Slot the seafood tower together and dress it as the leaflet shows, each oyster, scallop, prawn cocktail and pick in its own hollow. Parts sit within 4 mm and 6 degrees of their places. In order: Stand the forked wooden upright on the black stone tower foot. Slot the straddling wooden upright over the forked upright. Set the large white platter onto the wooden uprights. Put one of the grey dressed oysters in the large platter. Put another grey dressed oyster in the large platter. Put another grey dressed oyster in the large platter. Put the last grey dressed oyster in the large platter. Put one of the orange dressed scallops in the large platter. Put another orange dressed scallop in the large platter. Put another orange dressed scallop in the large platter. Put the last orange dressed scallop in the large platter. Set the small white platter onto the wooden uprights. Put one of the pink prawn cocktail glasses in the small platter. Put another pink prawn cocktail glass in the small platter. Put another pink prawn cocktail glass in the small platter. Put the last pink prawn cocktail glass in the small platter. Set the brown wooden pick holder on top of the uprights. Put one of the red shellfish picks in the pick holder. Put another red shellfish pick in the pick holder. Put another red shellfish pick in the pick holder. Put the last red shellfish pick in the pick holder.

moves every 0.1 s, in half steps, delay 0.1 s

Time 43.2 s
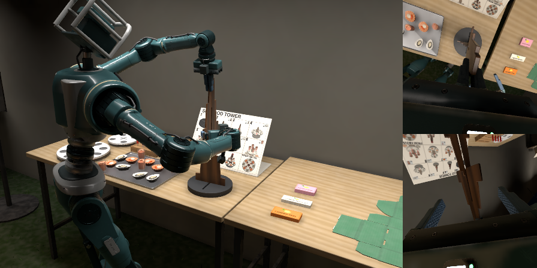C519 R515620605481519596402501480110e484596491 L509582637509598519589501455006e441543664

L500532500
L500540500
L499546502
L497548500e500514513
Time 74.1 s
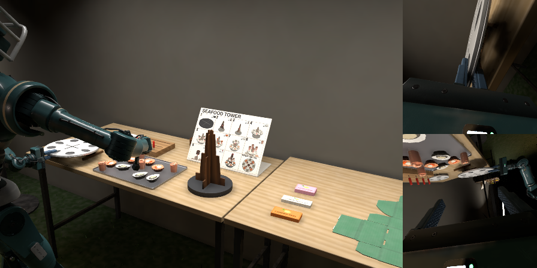C519 R410652637440537571424501435110e436604528 L308681707554504584498600497010e234618659

L502492499510500494500
L500492500
L500494500510500494500
hold
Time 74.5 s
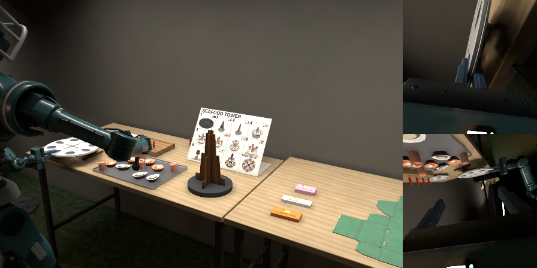C519 R410652637440537571424501435110e436604528 L309681708554502584499600498010e235619659

L500492500508500494500
L500492500
L500490500
R503492501500502500500 L503484501508498494500
R506484504497504499500 L504476505
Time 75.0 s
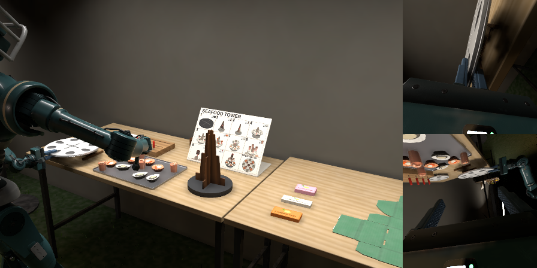C519 R410652637440537571424501435110e436604528 L309681708554501584500600499010e235619659

R509478507497506497500 L508468508510500494500
R511474511495506498500 L508462510510500494500
R513472512495508498500 L511458511510498494500
R513472510494508496500 L508458510510498494500
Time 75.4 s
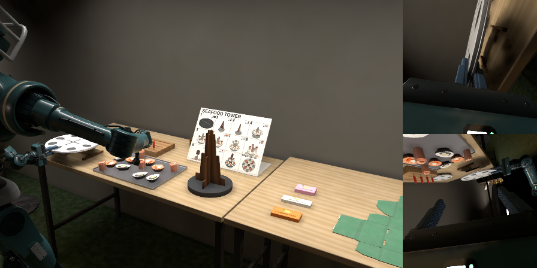C519 R412647640444540572421500439110e437601528 L310675709554499584501600500010e234617660

R511472511494508496500 L508458510
R510470513495506498500 L510456509508498494500
R509472511495506498500 L513454510510498494500
R510472509497508497500 L516454507
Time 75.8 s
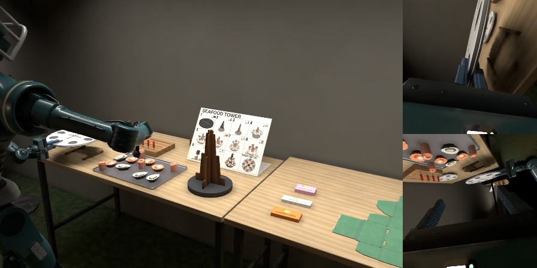C519 R414641642449545573418499443110e439597529 L312667712552498585502600501010e232614661

R511474506497508497500 L519452503508500494500
R510474509495506498500 L520452501e500482511
R510472509495506498500 L522454500508498494500
R508470510495508498500 L523454499
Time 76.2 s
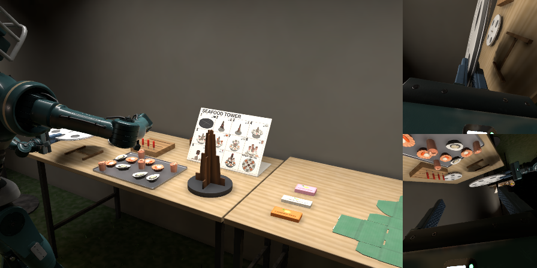C519 R417635644454548574415499448110e440594529 L316659712552498585502600502010e232611663

R510470509495508498500 L524456495
R510470509495506498500 L524454495
R510472509494506496500 L524452496
R509472511496508495500 L527450497508498494500
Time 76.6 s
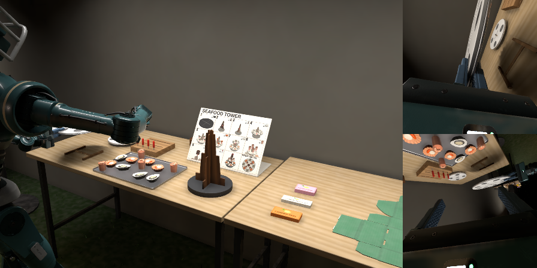C519 R419629646459552575412498452110e440590531 L321651712551497586502600502010e232609664

R511470511497508497500 L526450496
R512472508495508498500 L526450496
R512472508495508498500 L526450496
R510474509495506498500 L525452498
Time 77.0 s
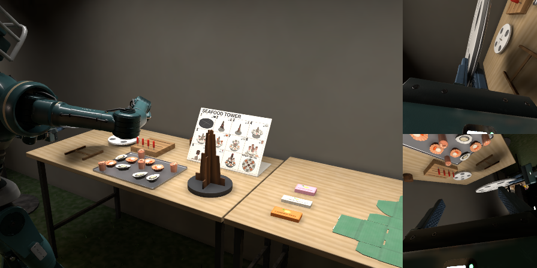C519 R421623649464556575409498458110e441587532 L327641711551497586502600502010e233607665

R511472511495506498500 L525454498
R511470511495508498500 L526456496509498496500e516490513
R510468509496508495500 L526454494
R511468506496506495500 L526452494
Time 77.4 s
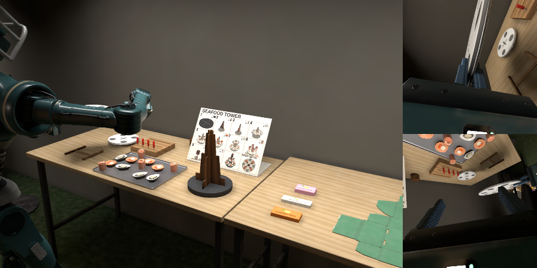C519 R424617651469560574407498463110e442584535 L332633710550497587501600502010e236605667

R512470508495506498500 L522452495
R511470511495508498500 L519452499
R508470510495508498500 L522450500508498494500
R508472508495506498500 L523452499
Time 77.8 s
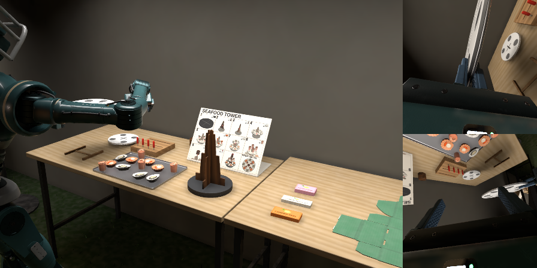C519 R426610654475563573405499468110e442581538 L337624710550497587502600502010e239604669

R510476509497506497500 L523454497
R508480510497506497500 L519462494
R507482506497506497500 L513470495
R503486503 L509478496
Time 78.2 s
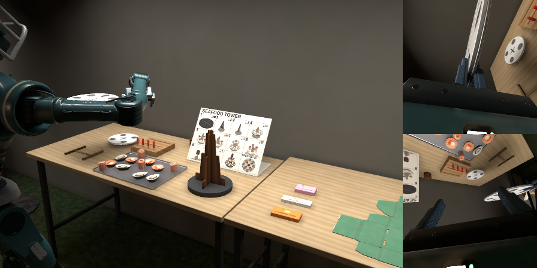C519 R428606656479566572404500472110e442579541 L342617709549497587502600502010e242603671

R503492501
hold
hold
hold
hold
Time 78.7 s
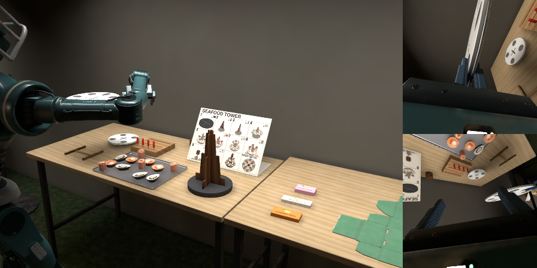C519 R429604656480566572404500473110e442578543 L343616709549497587502600503010e243602672

L499490498
L499486498
L500486500
R500498496
hold
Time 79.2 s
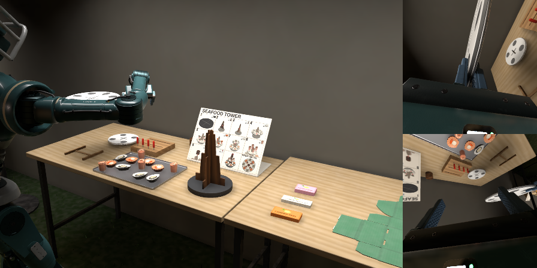C519 R429604656480566572404500473110e442578543 L343615709549497587502600503010e243602672

R499498498
hold
B500499500
B500497500
B501495500
B501492500
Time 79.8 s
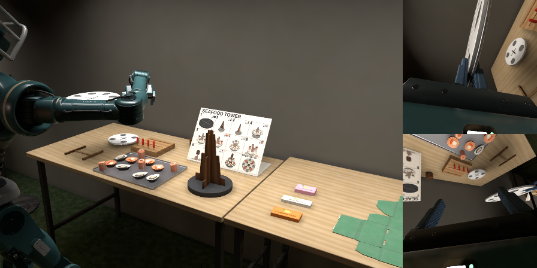C519 R429604656480566572404500473110e443578542 L343615709549497587502600503010e244602671

B500489500
B500487500
B500485500
B501482501
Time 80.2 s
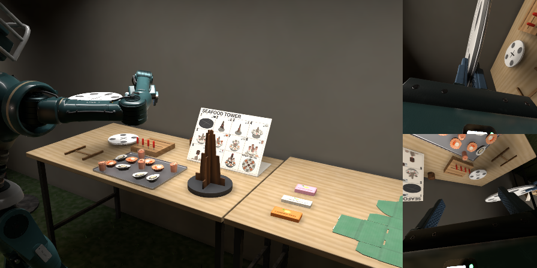C519 R433604653480566572404500473110e446578540 L347615707549497587502600503010e247602669

B501479501
B501477500
B500476500
B500474501
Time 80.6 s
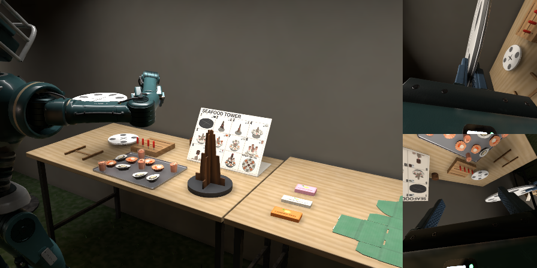C519 R440604649480566572404500473110e454578536 L354615702549497587502600503010e255602665

B501472501
B501470500
B501468500
B501467501
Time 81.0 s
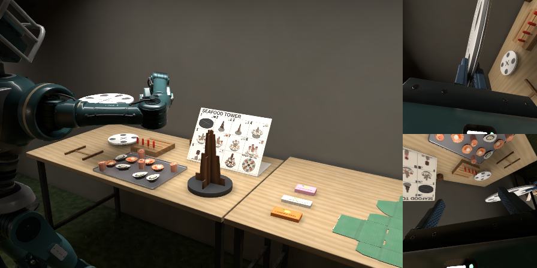C519 R451604643480566572404500473110e465578530 L364615696549497587502600503010e265602659

B501466501
B501464501
B501463500
B501462500
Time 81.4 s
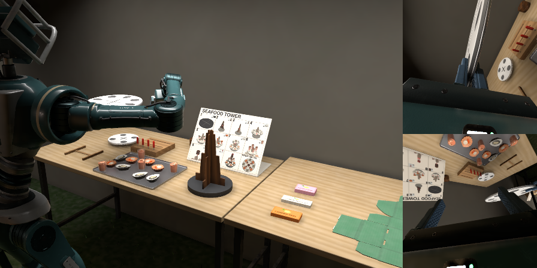C519 R463604636480566572404500473110e478578523 L377615689549497587502600503010e278602651

B501461501
B501461501
B501460501
B501460501
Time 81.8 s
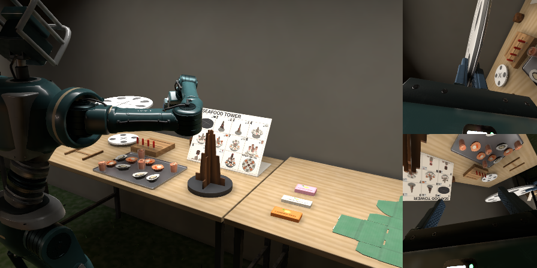C519 R478604628480566572404500472110e492578514 L391615680548497587502600503010e292602642

B502460501
B502460500
B501461500
B501461501
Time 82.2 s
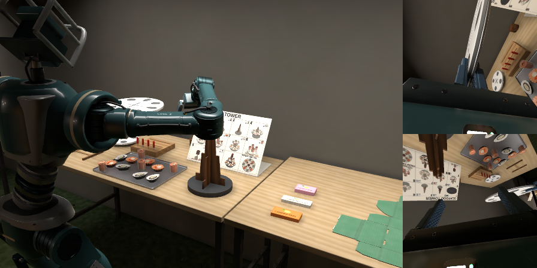C519 R493604619479566572404500472110e508578506 L407615672548497588502600503010e307602634

B501461501
B501462501
B501463501
B501464501
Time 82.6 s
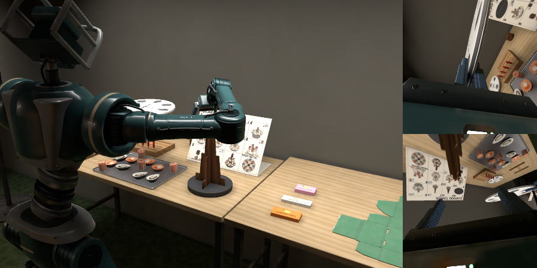C519 R508604611479566572404500472110e522578498 L421615663548497588502600503010e322602625

B501465500
B501467500
B501468501
B501469501
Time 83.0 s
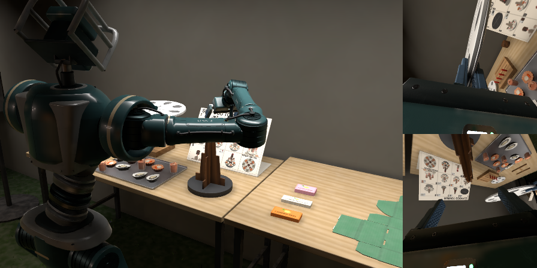C519 R521604604479566572404500472110e536578490 L434615656548497588502600503010e335602617

B501471500
B501473500
B500475501
B500477501
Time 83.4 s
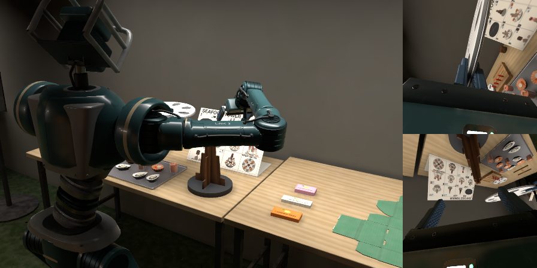C519 R532604598479566572404500472110e547578484 L445615650548497588502600503010e346602611

B501480500
B501482500
B500484500
B500486500
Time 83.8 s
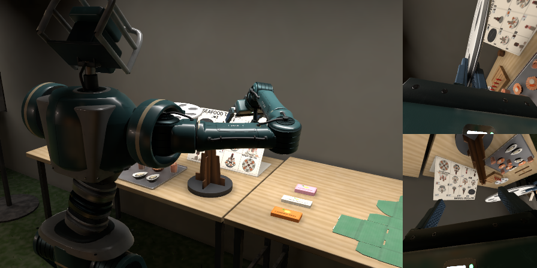C519 R540604593479566572404500472110e555578480 L453615645548497588502600503010e354602606

B500489500
B500491501
B500494501
B501496500
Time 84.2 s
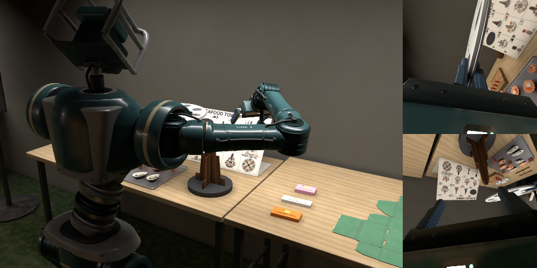C519 R544604591479566572404500472110e559578477 L457615642548497588502600503010e358602603

hold
hold
hold
hold
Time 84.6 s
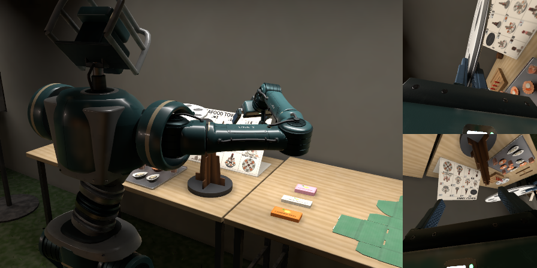C519 R545604591479566572404500472110e560578477 L458615642548497588502600503010e359602603

hold
R486504514497502499500 L499496498
R470506533496506500500 L499496498
R457510554493508498500
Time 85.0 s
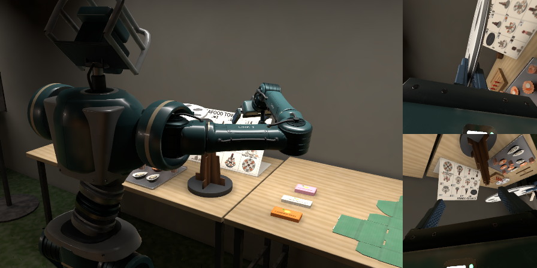C519 R544605592479567571404500472110e560578479 L458615642548497588502600503010e359602603

R450512565491510499500
R449512572491512499500
R451512573490512497500
R449512572490510497500
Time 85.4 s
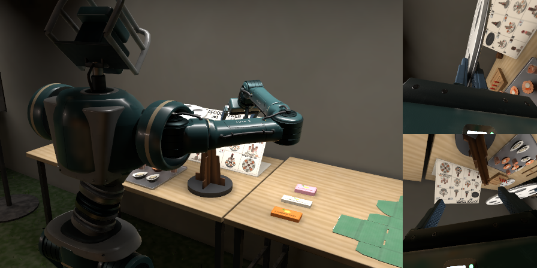C519 R534607605485571568402499479110e558576495 L458616642548497588502600503010e359602603

R447512572490510497500
R451512571490512497500
R452512570490512497500e446482586
R452512568491510499500
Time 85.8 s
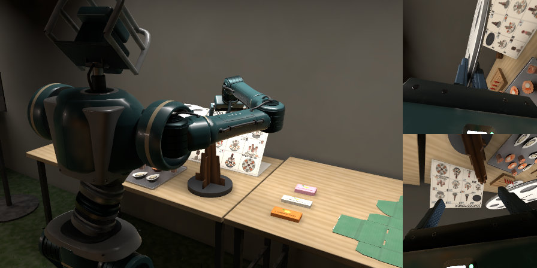C519 R523610622491577563401499487110e549574515 L458616642548497588502600503010e359602603

R450510569491510499500
R454514563490510497500
R461514554493510498500
R471510541496508500500
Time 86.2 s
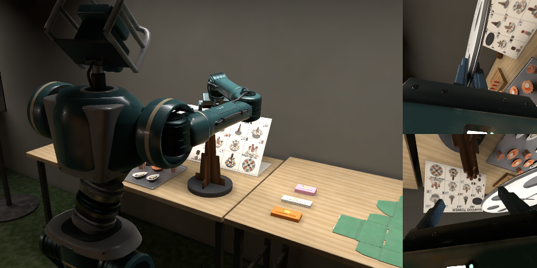C519 R513613637497582557400499495110e534572533 L458616642548497588502600502010e359602603

R481504527497504499500
R489500515499502498500
hold
hold
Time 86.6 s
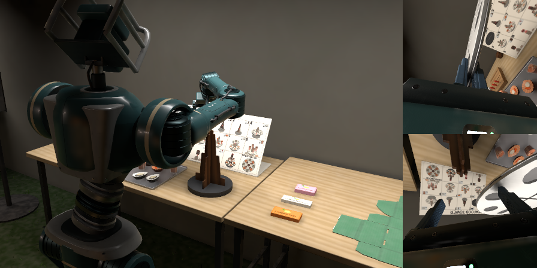C519 R508615643499584555400500499110e524572540 L458616642547497588501600502010e359602603

hold
L502498499
L504504499
L505514496
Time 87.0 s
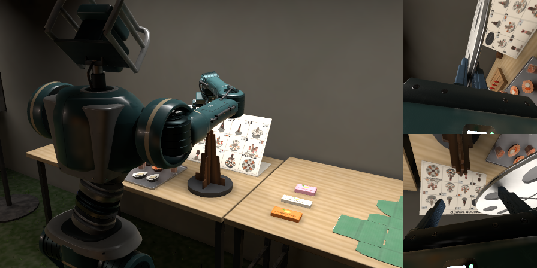C519 R508615644499584555400500499110e524572540 L458616642547497588502600503010e359602603

L509516494
L510516492
L513514490
L524508484
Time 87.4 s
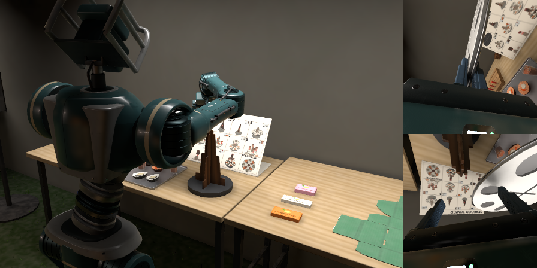C519 R508615644500584555400500499110e524572540 L460621641547497588502600503010e361605603

L539502478
L544498474e545512506
L543496472
L541494473
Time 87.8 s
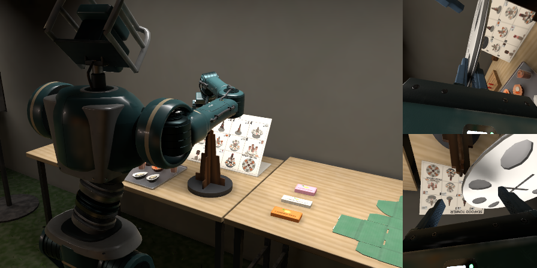C519 R508615644500584555400500499110e524572540 L467624637547497588502600503010e369608603

L542498475
L544498474505500496500
L544496474
L544494474
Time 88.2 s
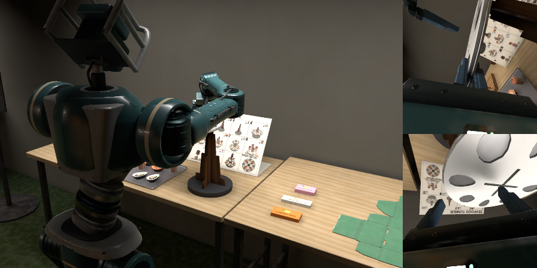C519 R508615644500584555400500499110e524572540 L476625632547498588502600502010e379612603

L542492475
L540492476e546506497
L542492475
L544492474
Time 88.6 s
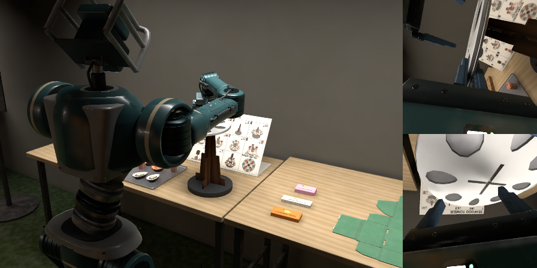C519 R508615644500584555400500499110e524572540 L485625627547498588502600501010e389615601

L542490475507500497500
L539492478
L533494481
L526494483
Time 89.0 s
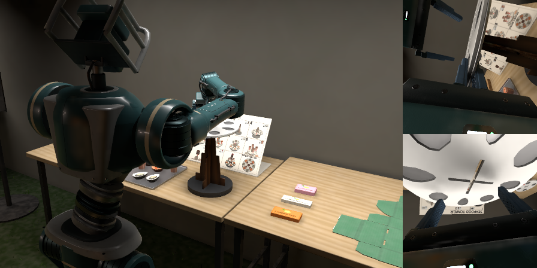C519 R508615644500584555400500499110e524572540 L494624622546498589501600501010e399616599

L517492489
L509492494
Le507494502
hold
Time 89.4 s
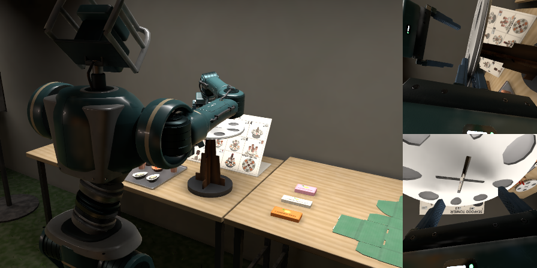C519 R508615644500584555400500499110e524572540 L499625619547498588501600501010e403617597

hold
hold
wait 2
L497494499
hold
